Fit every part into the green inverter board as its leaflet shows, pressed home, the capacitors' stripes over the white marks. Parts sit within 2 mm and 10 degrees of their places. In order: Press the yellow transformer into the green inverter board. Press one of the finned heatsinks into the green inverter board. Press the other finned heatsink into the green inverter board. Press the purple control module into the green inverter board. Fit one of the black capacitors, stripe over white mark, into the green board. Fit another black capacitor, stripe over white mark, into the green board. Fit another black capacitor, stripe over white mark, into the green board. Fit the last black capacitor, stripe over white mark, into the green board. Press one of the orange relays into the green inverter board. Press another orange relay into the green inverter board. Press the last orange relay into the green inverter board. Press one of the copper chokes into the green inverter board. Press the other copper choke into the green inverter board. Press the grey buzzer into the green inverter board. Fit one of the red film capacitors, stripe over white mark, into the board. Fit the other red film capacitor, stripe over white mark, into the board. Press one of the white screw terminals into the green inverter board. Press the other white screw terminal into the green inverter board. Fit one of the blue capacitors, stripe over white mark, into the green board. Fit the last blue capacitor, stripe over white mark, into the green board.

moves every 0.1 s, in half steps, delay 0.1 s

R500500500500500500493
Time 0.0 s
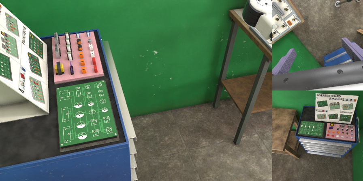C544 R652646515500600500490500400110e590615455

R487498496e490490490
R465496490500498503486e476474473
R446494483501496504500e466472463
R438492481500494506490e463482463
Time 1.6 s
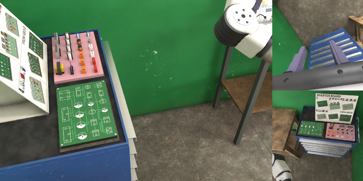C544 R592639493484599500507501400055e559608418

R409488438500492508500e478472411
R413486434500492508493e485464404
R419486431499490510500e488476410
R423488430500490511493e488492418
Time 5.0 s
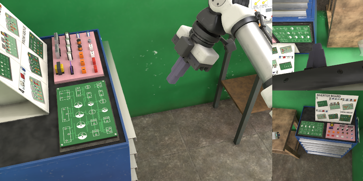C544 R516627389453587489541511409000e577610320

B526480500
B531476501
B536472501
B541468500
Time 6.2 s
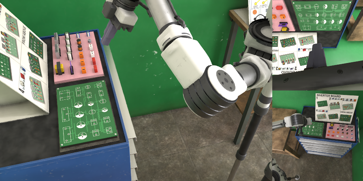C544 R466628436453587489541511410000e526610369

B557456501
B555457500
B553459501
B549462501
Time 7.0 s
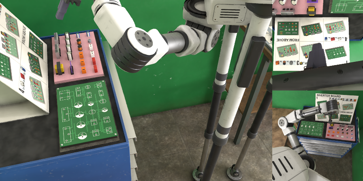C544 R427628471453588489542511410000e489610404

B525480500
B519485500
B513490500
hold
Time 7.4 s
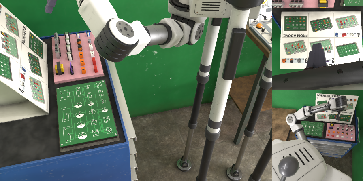C544 R418628480453588489542511410000e481610411

hold
hold
hold
hold
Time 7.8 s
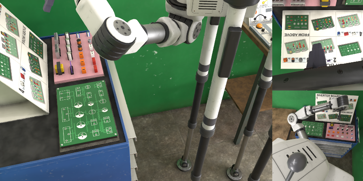C544 R418627480453587489542511410000e481610411

hold
hold
R510510496501500496500
R520520494503500491500e516496490
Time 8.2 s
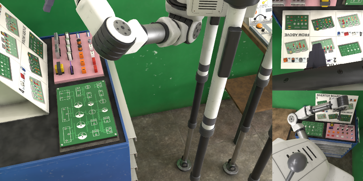C544 R417628480453588489542511410000e481611411

R528530491504500487500e527486484
R532534490504500484500e525494483
R538542487504500482500
R540548483504500482500
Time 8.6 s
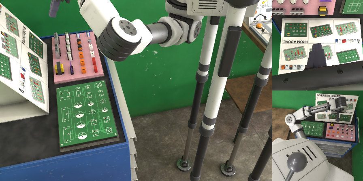C544 R423634478462592491543509410000e485611407

R542550483504500479500e531506477
R547550481506500477500e537496477
R549546484506500477500e530508479
R547546487506500477500e518526479
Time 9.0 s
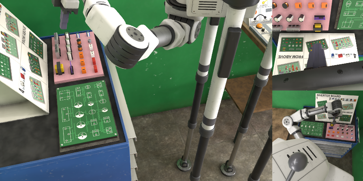C544 R433644475476597494544506410000e491613402

R544550487504500479500e514532480
R542548488506500480500e524512481
R542544488504502482500e532494484
R538538487503500483500e528498486
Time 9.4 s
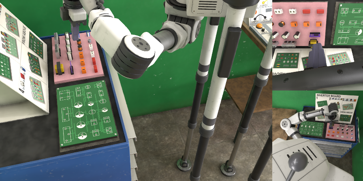C544 R442654472490599498544503410000e496616399

R531532489503500486500e517512489
R523526491504500487500e511516489
R514516494
hold
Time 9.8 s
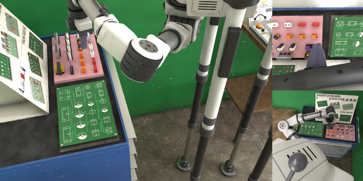C544 R448661470500600500544500410000e499618397

hold
hold
hold
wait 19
R486508500500504500515
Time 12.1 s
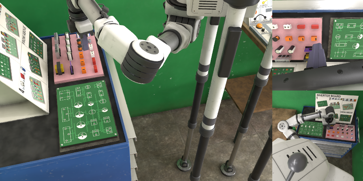C544 R448661470500600500544500410000e499618397

R472516500500510500530
R459522499500516500500
R453524499500518500540
R449526497500518500540
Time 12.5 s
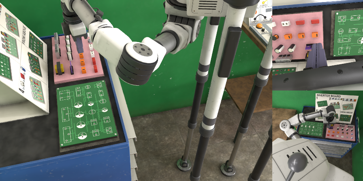C544 R440665470500600500535500406015e494621398

R448526499500518500540
R452524497500516500532
R462520499499514501500
R479512499
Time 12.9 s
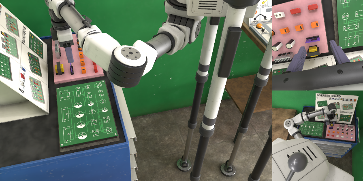C544 R431670469501600500524500403061e488626401

R493504499501502501500
R500500500e504494499
Re503492500
hold
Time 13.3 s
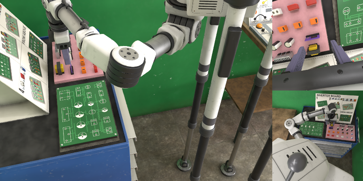C544 R430670469500600501523500403061e488625401

hold
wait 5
R493500501
R486500506500500500503
R480504509
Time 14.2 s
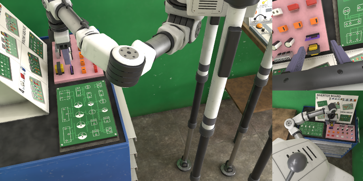C544 R429670469500600501523501403061e487625401

R477506509
R475508506500500500496
R475510506
R476512507
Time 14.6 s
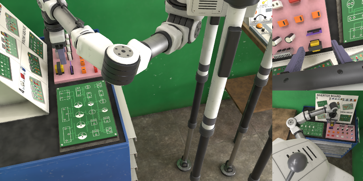C544 R424672471500600500523500403064e483626404

R479514507499500501505
R480520506
R484526504
R487530501
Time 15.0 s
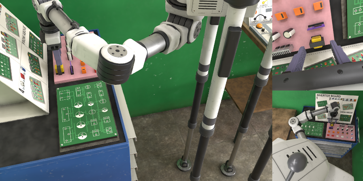C544 R420675472500600500523500403059e480628406

R493530501
R497530500e499510499
R499528499500500500503e501508499
R500526497e501508499
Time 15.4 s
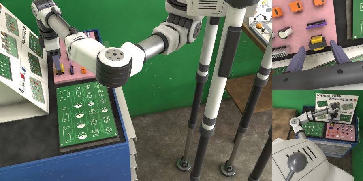C544 R418682473500600500523500403059e479631406

R500524500
R501518501
R501516501500500500503
R500510500500500500496
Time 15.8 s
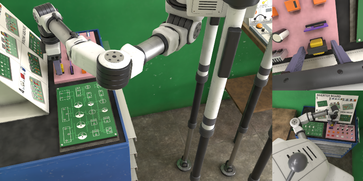C544 R419686473500600500523500403062e479633406

hold
hold
R500500500500500500506
hold
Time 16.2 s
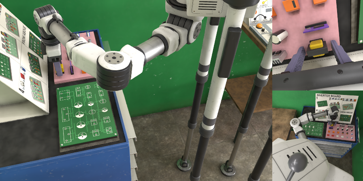C544 R419687473500600500523500403058e479633406

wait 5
R500500500500500500460
R500500500500500500460
R500500500500500500460
hold
R500500500500500500460
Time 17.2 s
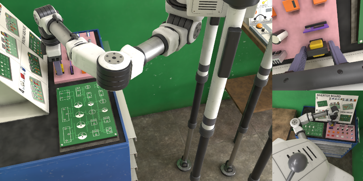C544 R419687473500600500523500403044e479633406

R500500500500500500490
R500500500500500500490
R500500500500500500490
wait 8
R500496500
R500494500
R500490500
R499488501
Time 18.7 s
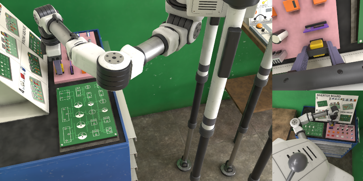C544 R419686473500600500523500403043e479633406

R500486500
R500486500
R501486499
R500486500
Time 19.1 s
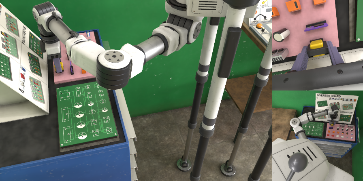C544 R419684473500600500523500403043e479632406

R500486500
R500490500
R500494500
hold
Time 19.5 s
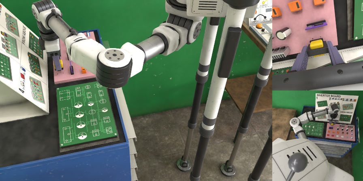C544 R419682473500600500523500403043e479631406

hold
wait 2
R504492490
R510484479
R514482466
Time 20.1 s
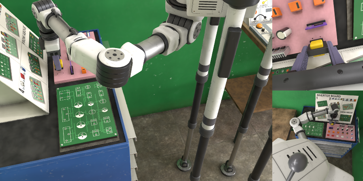C544 R419680471500600500523500403043e481630405

R515488459e532492479
R515496450e538496473
R517502443e542502471
R519502438e547504470
